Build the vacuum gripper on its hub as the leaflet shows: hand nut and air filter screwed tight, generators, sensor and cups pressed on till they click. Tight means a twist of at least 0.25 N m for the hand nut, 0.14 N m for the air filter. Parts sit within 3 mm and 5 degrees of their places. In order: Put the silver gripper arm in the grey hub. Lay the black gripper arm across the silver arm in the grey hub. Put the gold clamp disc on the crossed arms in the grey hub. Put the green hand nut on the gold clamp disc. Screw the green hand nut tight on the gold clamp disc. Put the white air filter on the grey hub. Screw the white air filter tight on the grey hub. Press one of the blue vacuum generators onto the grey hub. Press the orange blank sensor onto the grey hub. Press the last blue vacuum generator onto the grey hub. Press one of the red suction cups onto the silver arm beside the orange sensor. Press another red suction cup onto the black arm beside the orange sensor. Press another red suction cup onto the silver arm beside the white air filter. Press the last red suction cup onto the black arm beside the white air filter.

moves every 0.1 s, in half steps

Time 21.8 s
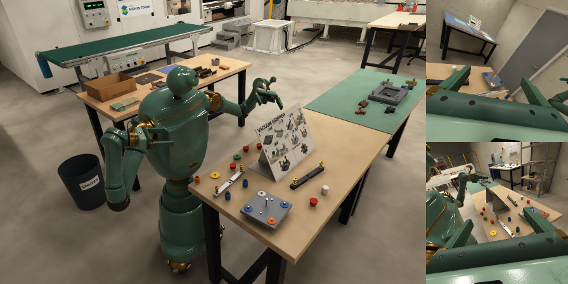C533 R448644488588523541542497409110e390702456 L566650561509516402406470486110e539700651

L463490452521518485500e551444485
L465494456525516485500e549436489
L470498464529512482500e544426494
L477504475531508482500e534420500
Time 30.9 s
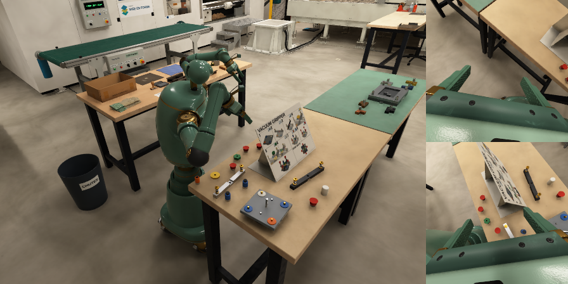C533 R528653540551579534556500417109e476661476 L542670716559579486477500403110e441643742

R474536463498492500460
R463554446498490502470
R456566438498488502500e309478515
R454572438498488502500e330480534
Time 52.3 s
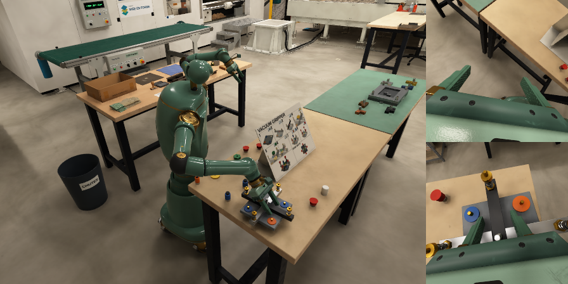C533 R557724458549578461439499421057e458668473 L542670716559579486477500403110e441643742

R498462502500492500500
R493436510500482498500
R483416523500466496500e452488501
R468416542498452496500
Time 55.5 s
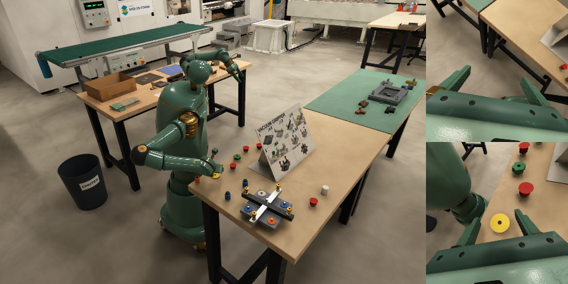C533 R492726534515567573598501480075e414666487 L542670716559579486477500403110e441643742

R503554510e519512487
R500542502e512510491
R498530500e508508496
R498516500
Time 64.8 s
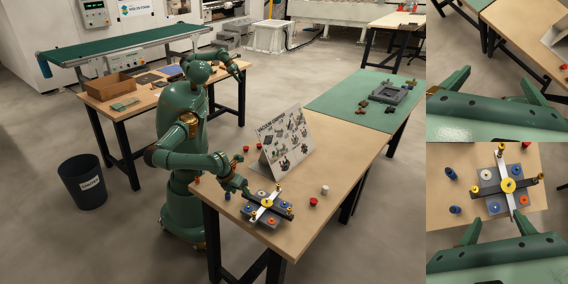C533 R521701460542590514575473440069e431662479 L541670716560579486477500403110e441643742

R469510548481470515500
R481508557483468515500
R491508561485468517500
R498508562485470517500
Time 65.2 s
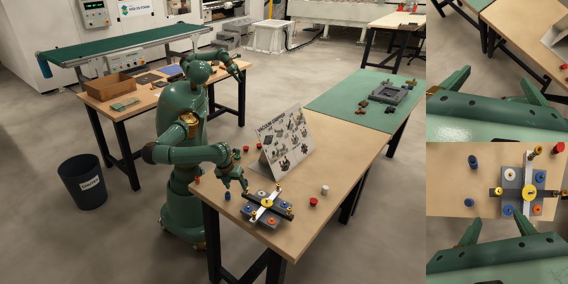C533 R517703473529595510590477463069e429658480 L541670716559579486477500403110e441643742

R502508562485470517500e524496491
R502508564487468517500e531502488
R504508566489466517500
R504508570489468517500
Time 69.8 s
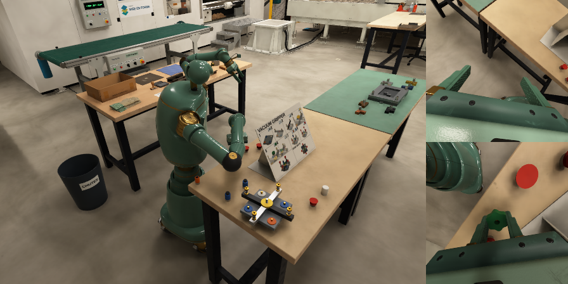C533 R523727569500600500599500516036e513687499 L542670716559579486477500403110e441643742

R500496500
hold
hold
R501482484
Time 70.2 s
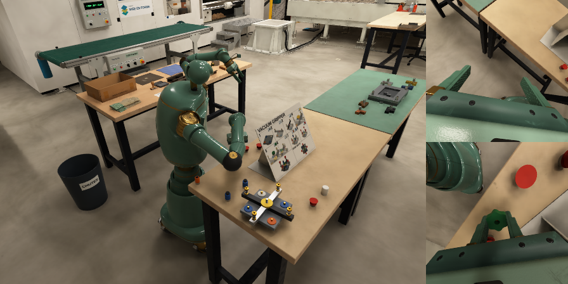C533 R523727569499600500599501516036e513687499 L542670716559579486477500403110e441643742

R504466462
R506462432500498500500
R505466408500496500500
R498470394500494500500
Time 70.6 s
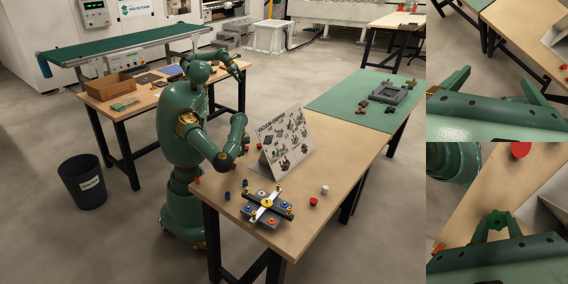C533 R525719553500600500598500518036e502680488 L542670716559579486477500403110e441643742

R494474390
R496476390498494500500
R500476390498494500500
R510476389498494500500
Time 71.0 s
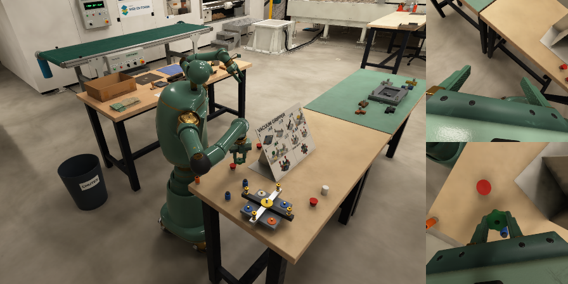C533 R524714529500600500598500522036e479672476 L542670716560579485477500403110e441643742

R518476391
R526480392498496500500
R534480392498494500500
R540482394
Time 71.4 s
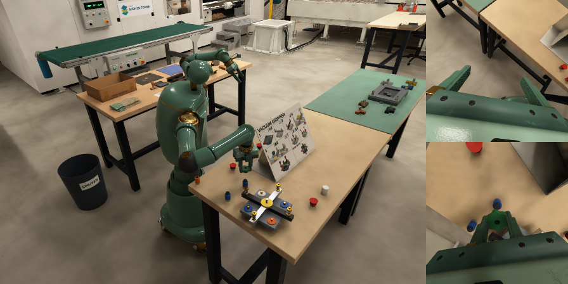C533 R531709506499600501597500526036e467668474 L542670716560579486477500403110e441643742

R544482397498496498500
R546484397498496498500
R548484399498496500500
R548484399498496500500
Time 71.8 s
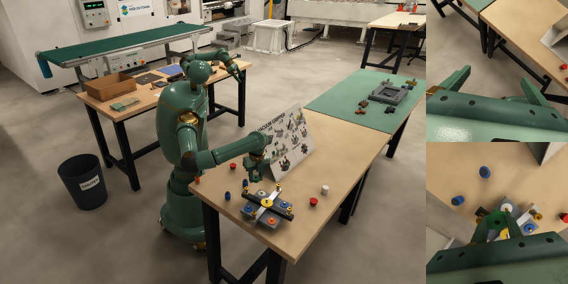C533 R541706484499600501596500529036e470668474 L542670716560579486477500403110e441643742

R548484399
R544488399496498500500
R539494406496496500500e547486511
R528508428e535488510
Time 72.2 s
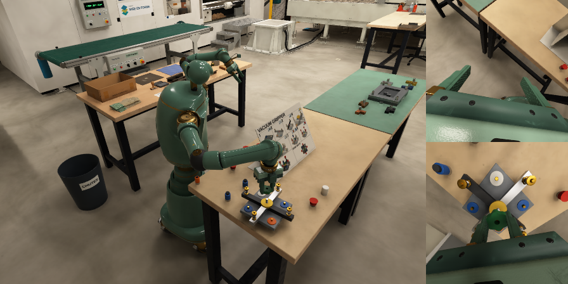C533 R550704464500600501595500531036e480666476 L542670716559579486477500403110e441643742

R517518451e520494507
R509522475e508500504
R506516492
hold
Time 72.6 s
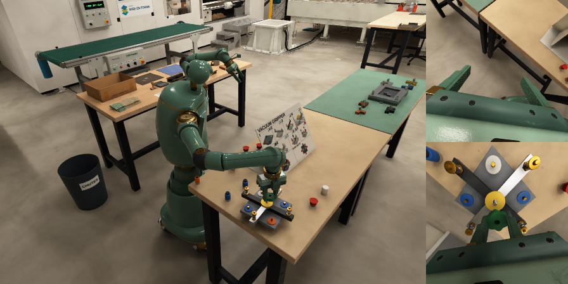C533 R551708459500600500595500531036e482666477 L542670716559579486477500403110e441643742

hold
hold
hold
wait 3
R496502506
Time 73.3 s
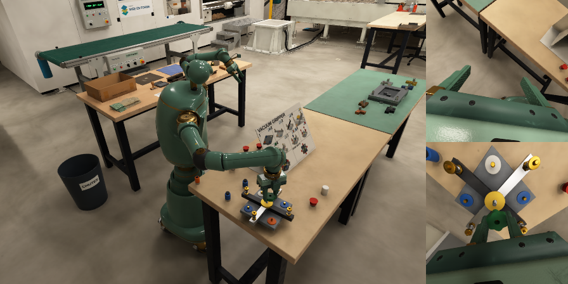C533 R552708459500600500595500531036e482666477 L542670716559579486477500403110e441643742

R495504512
R493504516
R493504520
R493504518
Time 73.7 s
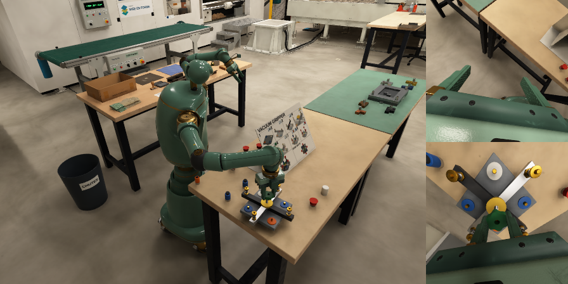C533 R550709463500600500595500531036e480667476 L542670716559579486477500403110e441643742

R495504514
R496506508
R498510504
R500512500
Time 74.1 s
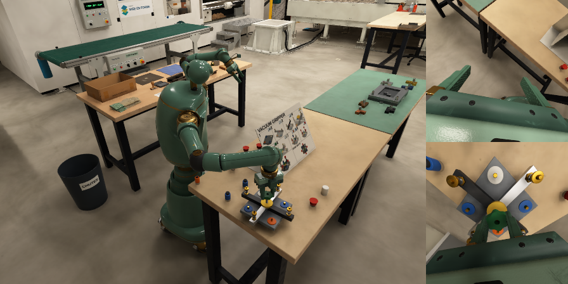C533 R550711465500600500595500531036e479667476 L542670716559579486477500403110e441643742

R500512500
R500512500
R498510500
hold
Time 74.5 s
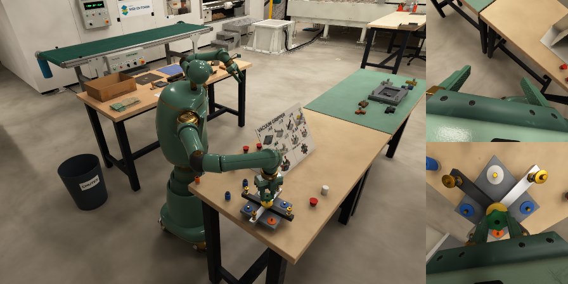C533 R550714464500600500595500531036e479668476 L542670716559579486477500403110e441643742

hold
hold
R500504500
R500508500
R500510500
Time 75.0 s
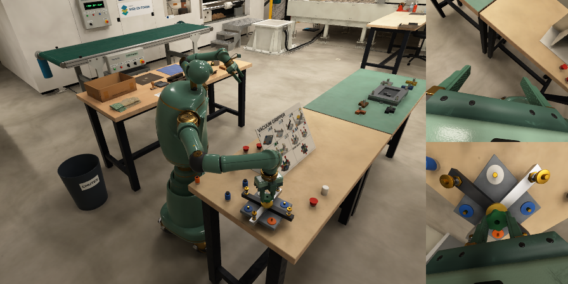C533 R550715464500600500595500531036e479668476 L542670716559579486477500403110e441643742

R498508500500508500500
R498504502500546500500
R500502502500588500500
R500502502500610500500
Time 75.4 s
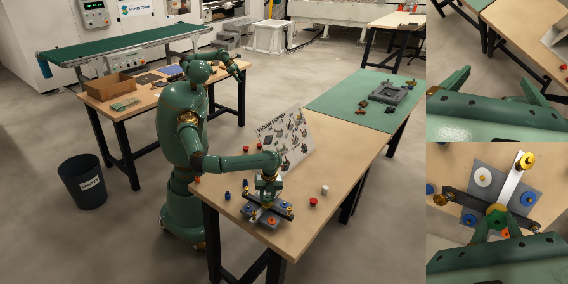C533 R550716464500600500599500488036e479669476 L542670716559579486477500403110e441643742

R500502502500614502500
R500502502500614502500
R500502502500614502500
R500502502500612502500
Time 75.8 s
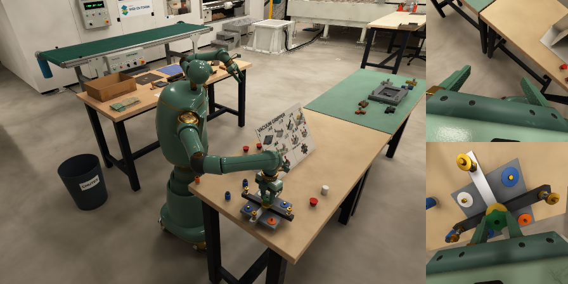C533 R550716464499600500557501418036e479670476 L542670716559579486477500403110e441643742

R500502502500612502500
R502502502500614502500
R502502502500612502500
R502502500502612502500
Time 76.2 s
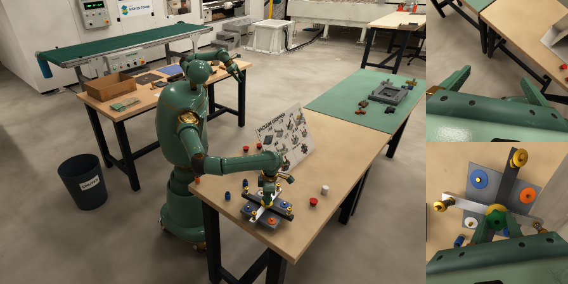C533 R550716464498600501477500403036e480672477 L541670716560579486477500403110e441643742

R502502500502614502500
R500502500500614502500
R502502500500612502500
R502502500502612502500
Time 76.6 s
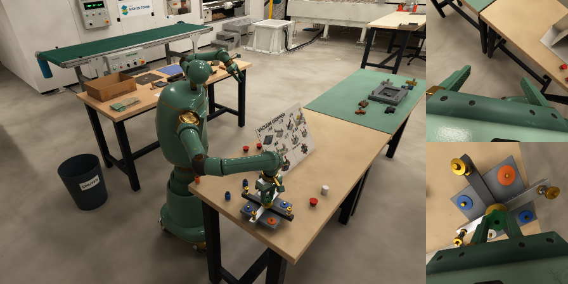C533 R550716464498600502412499452036e481673477 L541670716560579486477500403110e441643742

R500502500500612502500
R500502500500612502500
R500502500500614502500
R500502500500614502500
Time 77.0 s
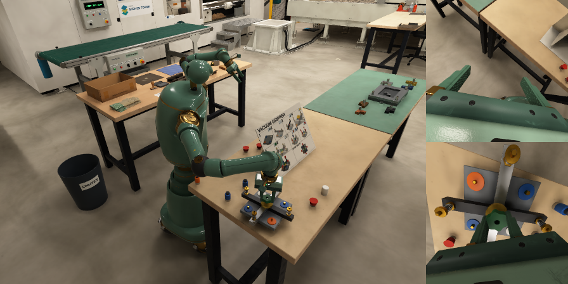C533 R550716464500600502406499534036e480675477 L541670716559579486477500403110e441643742

R500502500500612502500e498502500
R500502500500612502500
R500502500502612502500
R500502500502612502500e498502500
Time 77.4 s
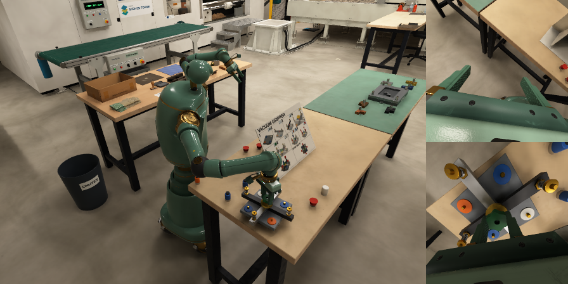C533 R550716464501600501462499592036e480676477 L541670716559579486477500403110e441643742

R500502500502612502500
R498502500502612502500
R498502500502612502500e500502500
R500502502500604500500
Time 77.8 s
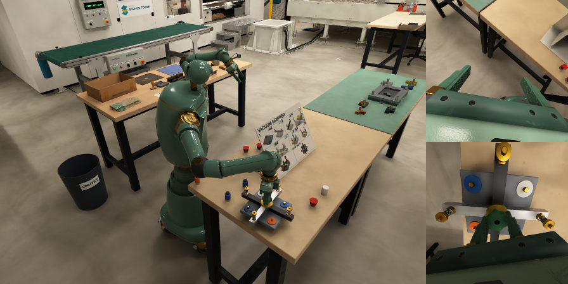C533 R550716464501600500543499590036e479677477 L542670716559579486477500403110e441643742

R500502502500598500500e506516504
R500502502502570500500
R498502502502532500500
hold
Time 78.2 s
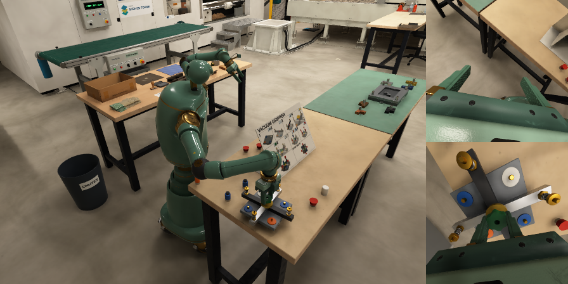C533 R550716464501600500575500566036e480679477 L542670716559579486477500403110e441643742

hold
R498502502500500500518
hold
R500500500
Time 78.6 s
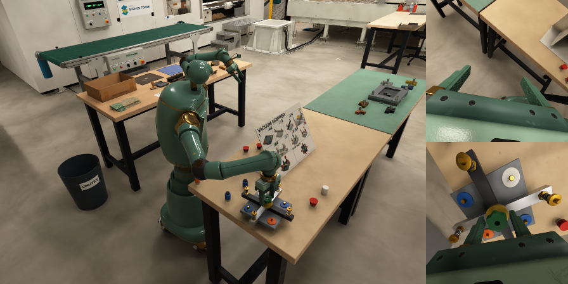C533 R549716465501600499575500566054e480680477 L542670716559579486477500403110e441643742

hold
R500498500502488500500
R498498500502446500500
R498498498500406500500
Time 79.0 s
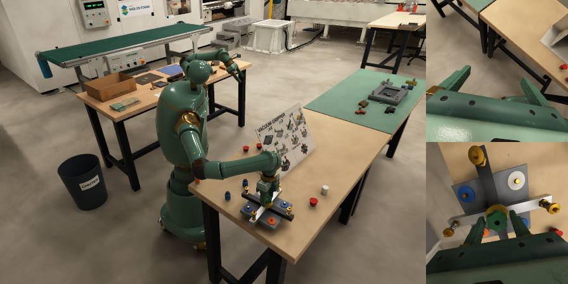C533 R549716464501600501555499583054e480679477 L542670716559579486477500403110e441643742

R500498498500386500500
R500498500500384500500
R500500500500384498500
R500500500500384498500
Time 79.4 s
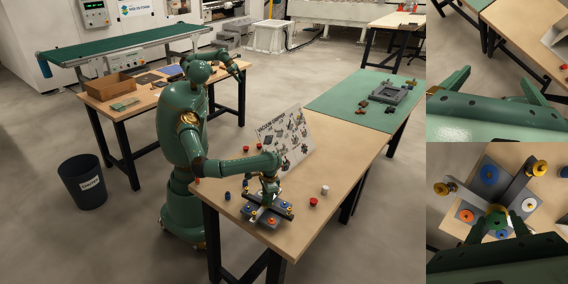C533 R550716464501600502472498596054e480676477 L542670716559579486477500403110e441643742

R500498498500384500500
R500498498500384500500
R500500500500382498500
R500500500500384498500
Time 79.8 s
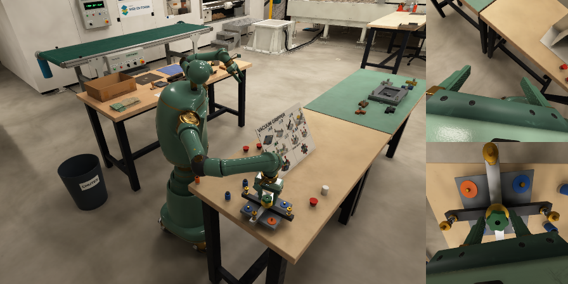C533 R550716464499600503408498540054e480674477 L542670716559579486477500403110e441643742

R500498500500384500500
R500498500500384500500
R500500502500384498500
R500500502500382498500
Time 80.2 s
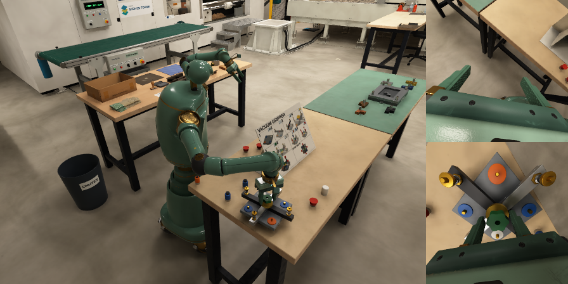C533 R550716464498600502410499456054e480672477 L542670716559579486477500403110e441643742

R500498500500384500500
R500498500500384500500
R500498502500384498500
R498498500500384498500
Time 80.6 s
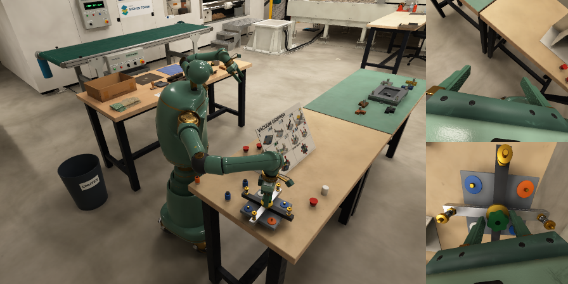C533 R550716464498600501476500403054e480671477 L542670716559579486477500403110e441643742

R498500500502384500500
R500500500502382500500
R500500500500382498500
R498498502500384498500
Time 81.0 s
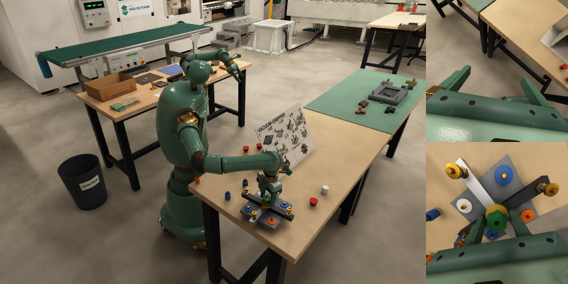C533 R550716464498600500559501419054e480669476 L542670716559579486477500403110e441643742

R498498502500384500500
R498500500500394500500
R500500500500436500500
R500498500500478500500
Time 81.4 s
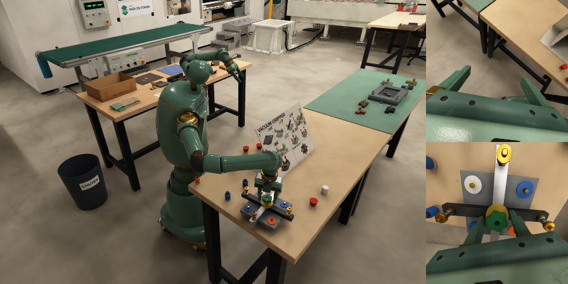C533 R550716465499600499595501468054e479669476 L542670716559579486477500403110e441643742

hold
hold
R498500500500502500460
R498500500500502500460
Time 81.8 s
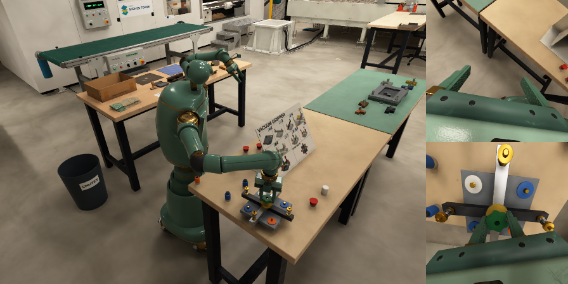C533 R550716465499600499595501468036e479669476 L542670716559579486477500403110e441643742

R498500500500500500460
hold
R500498500500510500500
R500500500500552500500
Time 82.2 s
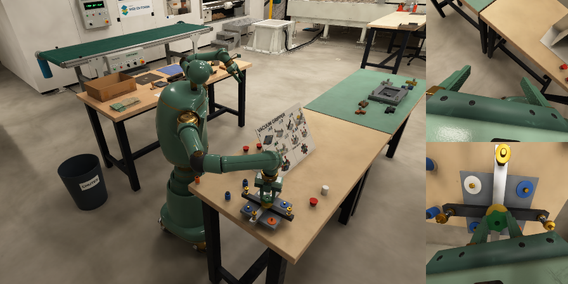C533 R550716465499600499592501461036e479669476 L542670716559579486477500403110e441643742

R500500500500594500500
R500500500500612500500
R500500500500616500500
R500500500500616500500
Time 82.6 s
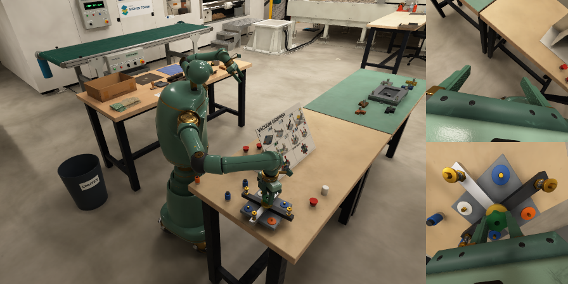C533 R550716464498600500533501406036e480670476 L542670716559579486477500403110e441643742

R500500500500616502500
R500498500500614502500
R498498500500616502500
R498498500500616502500
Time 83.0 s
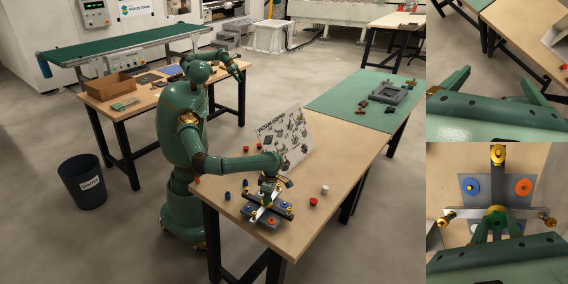C533 R550716464498600501450500414036e480671477 L542670716559579486477500403110e441643742

R498498500500614502500
R498498500500614502500
R500498500500616502500
R500498502500616502500
